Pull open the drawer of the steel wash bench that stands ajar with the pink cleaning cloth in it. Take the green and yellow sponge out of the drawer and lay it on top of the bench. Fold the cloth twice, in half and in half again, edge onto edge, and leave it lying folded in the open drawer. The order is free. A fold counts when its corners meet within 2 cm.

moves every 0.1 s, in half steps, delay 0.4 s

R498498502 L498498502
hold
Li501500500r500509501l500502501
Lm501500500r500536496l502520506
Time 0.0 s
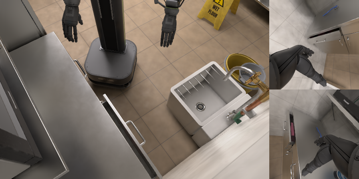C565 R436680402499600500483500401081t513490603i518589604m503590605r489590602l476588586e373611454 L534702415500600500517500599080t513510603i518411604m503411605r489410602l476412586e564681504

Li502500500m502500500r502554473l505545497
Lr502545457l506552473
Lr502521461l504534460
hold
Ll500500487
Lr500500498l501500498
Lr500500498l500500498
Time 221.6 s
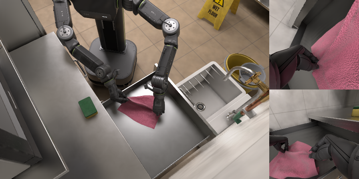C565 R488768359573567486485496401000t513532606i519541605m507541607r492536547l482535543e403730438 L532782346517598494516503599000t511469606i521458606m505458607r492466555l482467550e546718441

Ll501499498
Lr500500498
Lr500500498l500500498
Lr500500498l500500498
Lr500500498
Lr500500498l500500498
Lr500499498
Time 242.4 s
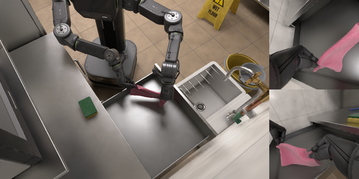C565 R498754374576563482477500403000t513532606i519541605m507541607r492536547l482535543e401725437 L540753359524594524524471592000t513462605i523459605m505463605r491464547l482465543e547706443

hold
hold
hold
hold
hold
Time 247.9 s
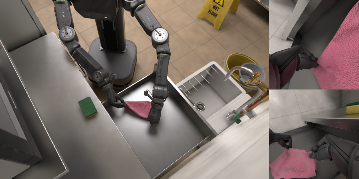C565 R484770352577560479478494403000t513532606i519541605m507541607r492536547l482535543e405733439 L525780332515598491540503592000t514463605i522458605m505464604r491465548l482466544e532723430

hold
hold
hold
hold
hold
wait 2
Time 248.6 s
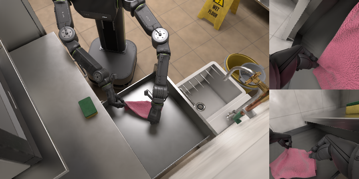C565 R484770352577560479478494403000t513532606i519541605m507541607r492536547l482535543e405733439 L525779332515598491540503592000t514463605i522458606m505464604r491465548l482466544e532723430

hold
hold
hold
hold
Lt500489497m499501499
Lt499490497
hold
Lm500501500
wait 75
R498496506 L498494504499500502500
R499484506503502499500 L497474501492504503500
R501472507503504499500 L496454500486508507500e520482515
R503460508504506502500 L496434498478512510500
R503456508504506502500 L496424498475514513500
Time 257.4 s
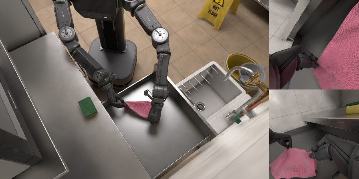C565 R484770352577560479478494403000t513532606i519541605m507541607r492536547l482535543e405733439 L525779332515598491540503592000t513463605i522457606m505465604r491465548l482466544e532723430

R503454508504506502500 L495420496472514514500
R504456506504506502500 L494418493471514516500t500489496i496509497m500502499
R504456506504506502500 L495418491470514518500t500487495
R503458508504506502500 L495420491470514518500t501485495i496510496m500503498r500499499l500499499
R501460507502506501500 L497426492471512516500t501484494i495511496m499504497
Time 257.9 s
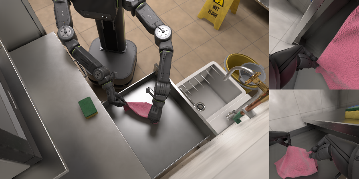C565 R485765353576561478476496403000t513532606i519541605m507541607r492536547l482535543e404730438 L524771331510598481544513589000t513463605i522457606m505465604r491465548l482466544e536720433

R499466506502506501500 L499436493476510516500t500482493
R499476506 L497456497483508510500t500482493i494512495
Lt500484494i496511496
L497488501t500486495i496510496m499503498
Lt499490497i496508497m499501500
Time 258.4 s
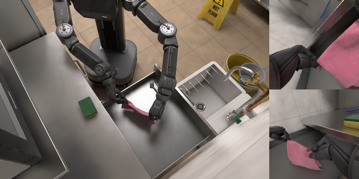C565 R486757353575562477472498404000t513532606i519541605m507541607r492536547l482535543e404725438 L523756328497593462550534580000t514463605i523457606m505464604r492464548l482465543e541720437

Ll500500501
Lr500501501
Ll501501501
hold
hold
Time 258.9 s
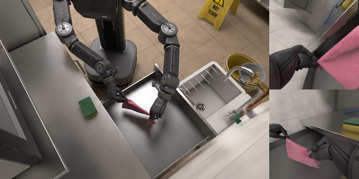C565 R486754353574563476470499405000t513532606i519541605m507541607r492536547l482535543e404723437 L523751327491589456551542575000t514463605i522457606m505465604r492464547l482465543e542721437

L497500503
hold
hold
hold
hold
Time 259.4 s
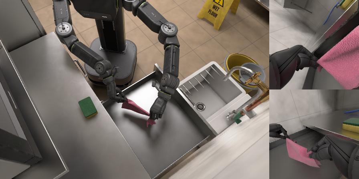C565 R486754353574563476470499405000t513532606i519541605m507541607r492536547l482535543e404723437 L523751327491589456551542575000t513463605i522457606m504465604r492465548l482466544e542721437

hold
hold
hold
hold
hold
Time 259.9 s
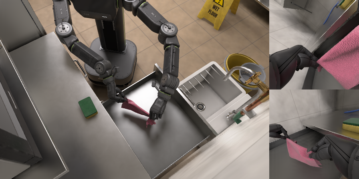C565 R486754353574563476470499405000t513532606i519541605m507541607r492536547l482535543e404723437 L522751327491589456551542575000t513463605i522457606m504465604r492465548l482466544e542721437

hold
hold
hold
hold
hold
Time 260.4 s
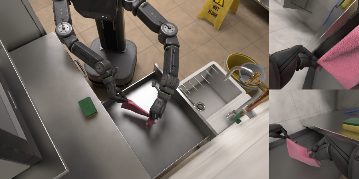C565 R486754353574563476470499405000t513532606i519541605m507541607r492536547l482535543e404723437 L522751327491589456551542575000t513463605i522457606m504465604r492465548l482466544e542721437

hold
hold
hold
hold
hold
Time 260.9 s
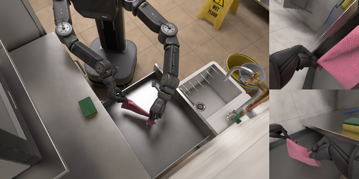C565 R486754353574563476470499405000t513532606i519541605m507541607r492536547l482535543e404723437 L522751327491589456551542575000t513463605i522457606m504465604r492465548l482466544e542721437

hold
hold
R499516506500498500500 L502516510500498500500
R502532510500496500500 L505534513503496499500
R507546514 L511548520
R510546517499494502500 L514550523503496499500
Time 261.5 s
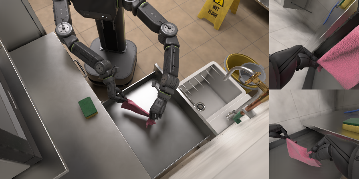C565 R486754353574563476470499405000t513532606i519541605m507541607r492536547l482535543e404723437 L522751327491589456551542575000t513463605i522457606m504465604r492465548l482466544e542721437

R514538523499494502500 L517542531505496498500
R518526530501494503500 L523532538509496495500
R522518536503494503500 L527522544509498493500e526490525
R524512539503494503500 L528514547509498493500
R526508540503492503500 L527514549511498494500t500488496m500501499
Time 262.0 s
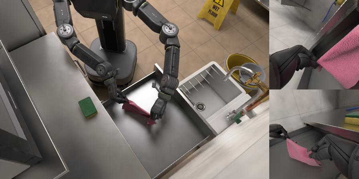C565 R487761355574563478472499404000t513532606i519541605m507541607r492536547l482535543e404727438 L524758329493590457549541577000t513463605i522457606m504465604r492465548l482466544e544723439

R525504537503492503500 L528516547514498493500t501487495i496509496
R523504536 L528524547517496492500t501485494i495510496m500502498r500499499l500499499
R522504534501496503500 L527530544517496490500t501484494m500503498
R521504533501496503500 L526534542518494488500t501485495m500502499
R520504530 L524538541521494487500t500490497i497507497m501500500
